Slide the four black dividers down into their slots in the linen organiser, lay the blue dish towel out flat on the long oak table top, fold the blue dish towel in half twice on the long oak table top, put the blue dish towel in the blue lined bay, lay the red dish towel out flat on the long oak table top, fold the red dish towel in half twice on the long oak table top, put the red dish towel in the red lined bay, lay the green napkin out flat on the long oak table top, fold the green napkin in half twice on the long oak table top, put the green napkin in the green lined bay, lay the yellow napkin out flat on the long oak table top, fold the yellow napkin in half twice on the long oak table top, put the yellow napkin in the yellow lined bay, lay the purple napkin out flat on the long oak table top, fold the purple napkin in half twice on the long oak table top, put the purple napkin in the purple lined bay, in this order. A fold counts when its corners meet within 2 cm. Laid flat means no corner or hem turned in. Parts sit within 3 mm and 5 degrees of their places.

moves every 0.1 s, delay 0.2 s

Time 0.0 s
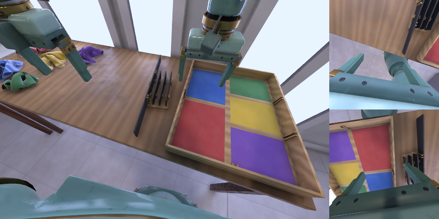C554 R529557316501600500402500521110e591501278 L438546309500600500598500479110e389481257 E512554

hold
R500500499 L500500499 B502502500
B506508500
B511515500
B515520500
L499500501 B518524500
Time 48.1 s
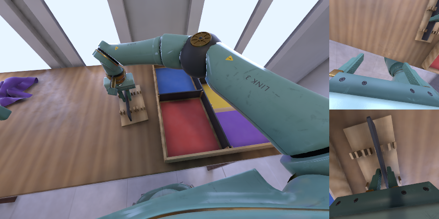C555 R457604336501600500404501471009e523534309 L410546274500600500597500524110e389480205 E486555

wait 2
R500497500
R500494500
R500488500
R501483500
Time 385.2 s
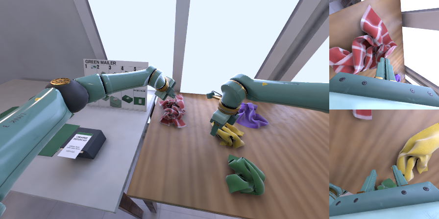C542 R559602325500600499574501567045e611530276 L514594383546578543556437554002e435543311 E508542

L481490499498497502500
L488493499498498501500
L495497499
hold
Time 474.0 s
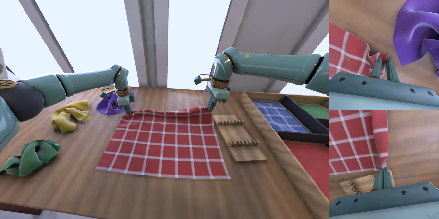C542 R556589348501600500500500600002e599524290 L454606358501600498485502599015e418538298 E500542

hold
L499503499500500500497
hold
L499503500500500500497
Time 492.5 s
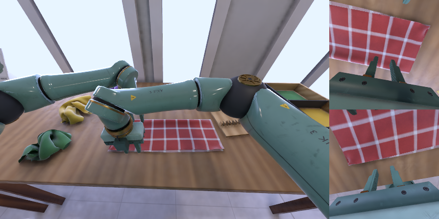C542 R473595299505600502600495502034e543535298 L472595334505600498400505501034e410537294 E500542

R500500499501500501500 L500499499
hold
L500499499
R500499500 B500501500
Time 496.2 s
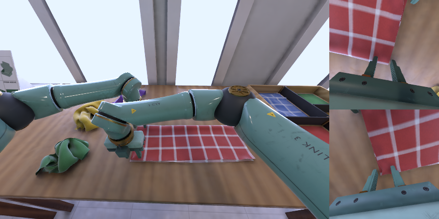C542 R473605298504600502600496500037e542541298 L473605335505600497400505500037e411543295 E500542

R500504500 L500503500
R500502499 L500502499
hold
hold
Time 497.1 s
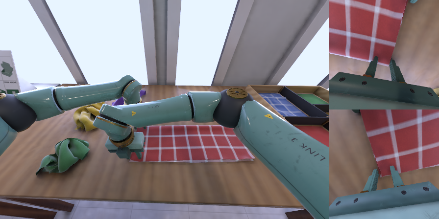C542 R472607299505600502600495500035e541543298 L473607335505600498400505500034e411544295 E500542

hold
R500502500500500500497 L500501500500500500497
hold
R500502500501500501497 L500501500500500500497
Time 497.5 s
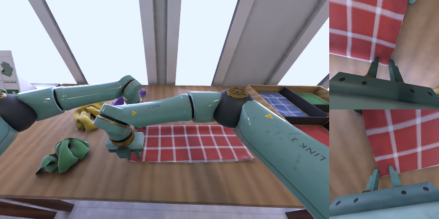C542 R472607299504600502600496500029e541543298 L473607335504600498400504500028e411544295 E500542

hold
R500502499500500500497 L500501500500500500497
hold
R500502499500500500497 L499501500500500500497
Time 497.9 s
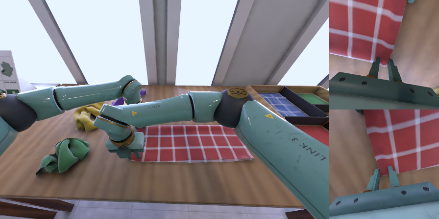C542 R472607299504600503600496500024e542543298 L473607335505600498400505500023e411544295 E500542

hold
R500502499500500500497 L500501500500500500497
hold
R500502500500500500497 L500501500500500500497
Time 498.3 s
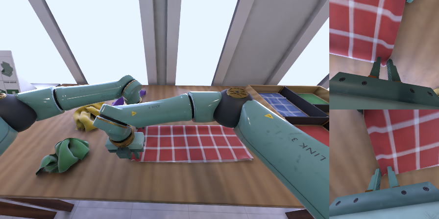C542 R472607299504600503600496500020e541543298 L473607335505600498400505500019e411544295 E500542

hold
R500502499500500500497 L499502501500500500497
hold
R501502499500500500497
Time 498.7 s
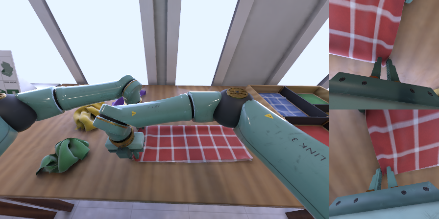C542 R472607299505600503600495500016e541543298 L473607335505600497400505500015e411544295 E500542

hold
R500502500499500500497
hold
R500503499500500500497
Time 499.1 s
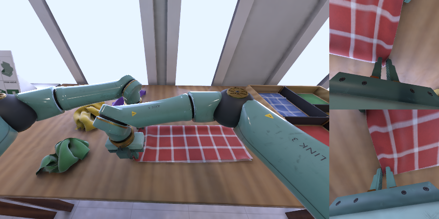C542 R473607299505600503600495500012e542543298 L473607335505600497400505501014e411544295 E500542

hold
hold
L499502501501500501493
L499502501501500501493
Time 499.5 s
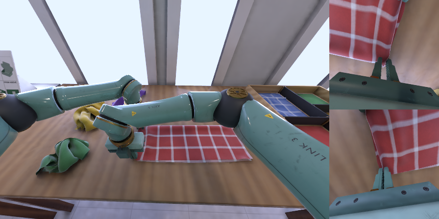C542 R472607299504600503600496500003e541543298 L473607335505600497400505500014e411544295 E500542

L499502500
hold
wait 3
R501500499499500501500 L500500500
R501497499499500502500 L500497500500499501500
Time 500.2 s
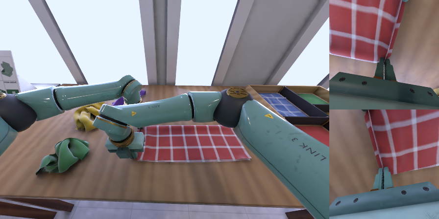C542 R472607299504600503600496500003e541543298 L473607335505600498400505501005e411544295 E500542

R502493499500500503495 L502492500500500503500
R504488499500500503500 L504487500500500504495
R506486499500500502500 L506485499500500503500
R507487500500500501500 L508486500
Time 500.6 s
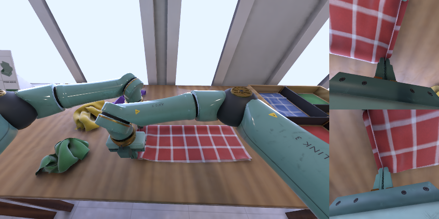C542 R473605298501600502600499500002e544542299 L474604335502600497400502500003e412543295 E500542

R508488499 L508487500
R509488499 L508488499
R507491499 L507491499
R504495500 L505494499
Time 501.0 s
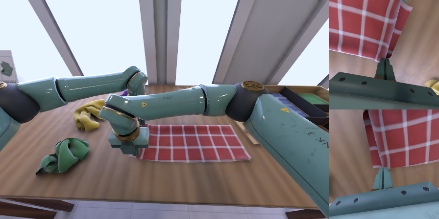C542 R476599298500600502600500500002e548539300 L477599335500600497400500500002e416539297 E500542

R502497500
hold
hold
hold
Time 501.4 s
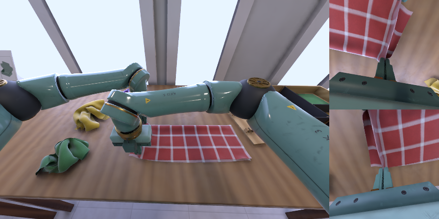C542 R478597299500600502600500500002e550538300 L479597334500600497400500500002e417537297 E500542

R499501499 L499501499
R498503499 L498503499
R496505499500500498500 L496506499
R495507499 L495508498
R494508499501500497500 L493509498
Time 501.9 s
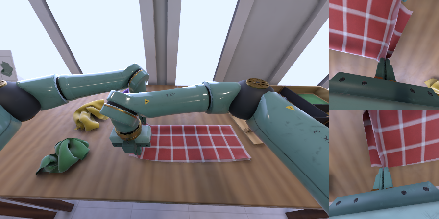C542 R477598298500600502600500500002e550538300 L478598334500600497400500500002e417538297 E500542

R493509498501500497500 L493509498
R493508498500501497500 L493509498
R494507498500501497500 L493509498
R494507498500500496500 L493509497
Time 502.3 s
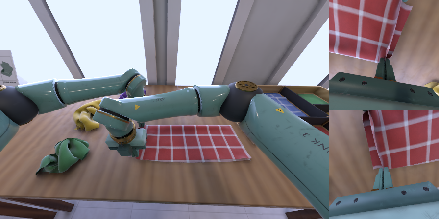C542 R475602298505600503600495500002e544539299 L475602334500600497400500500002e415540296 E500542

R494506499500500495500 L494508497
R495504499500500496500 L496506498
R497502499500500497500 L498503499
L499501499
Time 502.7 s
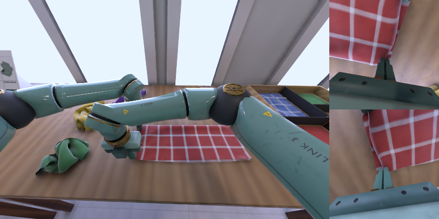C542 R472605298512599502599488499002e538540297 L472606333500600497400500500002e412542295 E500542

R500500499
hold
hold
R500500499500500500520
hold
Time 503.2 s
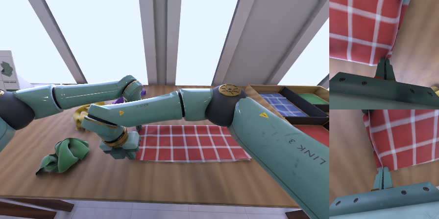C542 R471606298513599502599487499002e535539296 L472606333500600498400500500002e411543295 E500542

R500499500
hold
hold
hold
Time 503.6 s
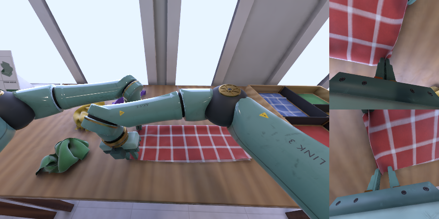C542 R471606298513599502599487499022e535539296 L472606333500600497400500500002e411543295 E500542

R500497499500500501500
R499494499500500502500
R499491499500500503500
R498489499500500504500
R498490500500500504500
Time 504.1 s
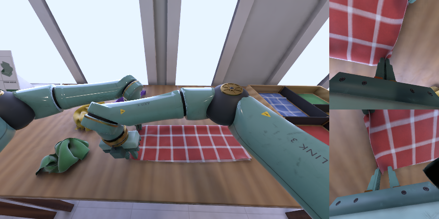C542 R471604297511599502599489500022e536539296 L472606333500600497400500500002e411543295 E500542

R499493500
R499496500500500501500
hold
hold
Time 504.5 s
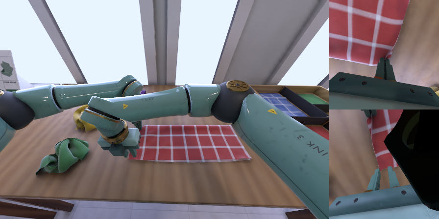C542 R471600297507600502600493499022e538538297 L472606333500600497400500500002e411543295 E500542

hold
R500500499501500500524
hold
hold
hold
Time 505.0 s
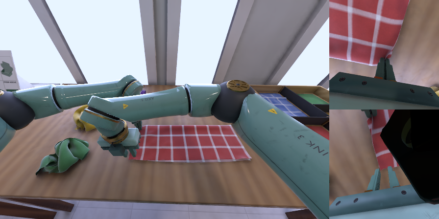C542 R470600297507600503600493499036e539538297 L472606333500600497400500500002e411543295 E500542

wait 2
R500500500
R501501501
R502504502 L501500501
R502506503500500501500
R502507504 L501500501499500500500
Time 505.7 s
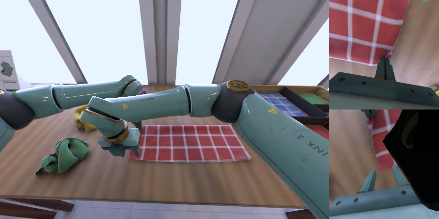C542 R471601298507600503600493499046e539538297 L472606333500600497400500500002e411543295 E500542

R503507504 L500500501
R503507504 L500500501499500500500
R502507503500500501500 L500501501
R501508501 L501501501
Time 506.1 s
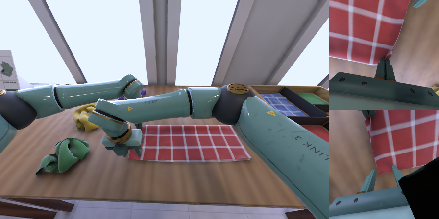C542 R472604300506600503600494499046e540540298 L472606333500600496400500500002e412543295 E500542

R501508500 L501500501
R500506500 L501500501499500500500
R500504500
R500504500
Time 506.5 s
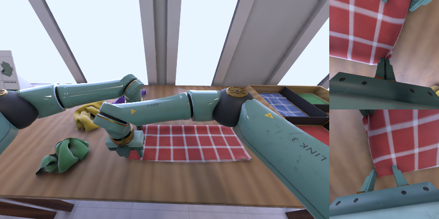C542 R472607300505600502600495499046e541542298 L472606334500600496400500500002e413543296 E500542

hold
hold
R500504500500500499490
R500504500500500499490
R501504500500500499490
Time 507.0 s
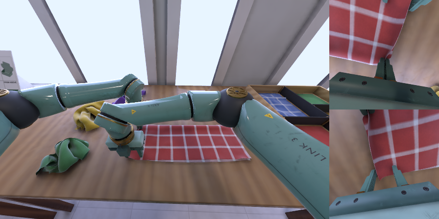C542 R472607300504600502600496499046e541542298 L472606334500600495400500500002e413543296 E500542

R501504500500500499490
hold
hold
L500500500
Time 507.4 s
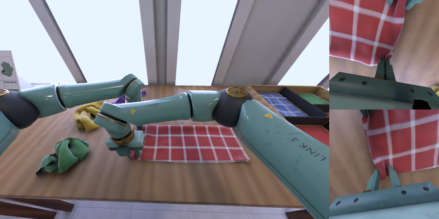C542 R472607300505600502600495500026e541542298 L472606334500600495400500500002e413543296 E500542

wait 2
R500504500501500500505
hold
R499504500
R499504500500500501497
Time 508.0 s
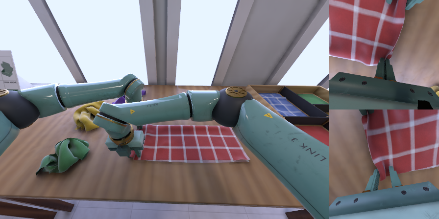C542 R472607300506600502600494499030e540542298 L472606334500600495400500500002e413543296 E500542

hold
R499504500500500500500
hold
R499504500500500499500
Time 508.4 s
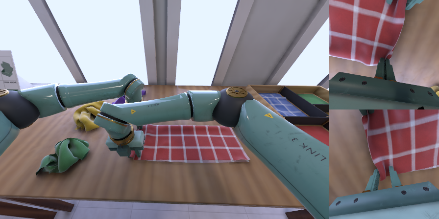C542 R472607300505600502600495499028e541542298 L473606334500600495400500500002e413543296 E500542

R499503500500500498500
R499503500501500498500
R500503500501500497500
hold
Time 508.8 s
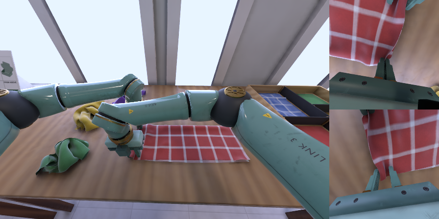C542 R472607300508600502600492500027e539542298 L472606334500600495400500500002e413543296 E500542

hold
hold
hold
R500503500500500499490
R500503500500500499490
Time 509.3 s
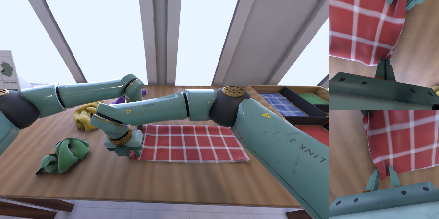C542 R472607300509600502600491500027e538541297 L472606334500600495400500500002e413543296 E500542

R500504500500500499490
R500503500500500500495
R500503500
hold
